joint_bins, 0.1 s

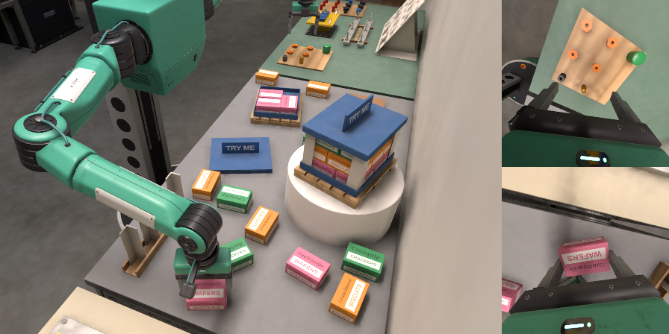R joints 88 75 -100 74 -88 78 -114, 557 -660 37, 0 -1 -100, -92 -40 0, 85. L joints 100 99 -95 110 90 -96 -59, 397 596 142, -1 1 -100, 94 34 0, 103. Torso joints 586. Base. Camera 813 -1029 778, -29 70 -66, 92 38 0

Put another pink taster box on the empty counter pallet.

128 128 128 129 128 129 128 182 128 128 128 128 128 128 128 239 128 128 128 128
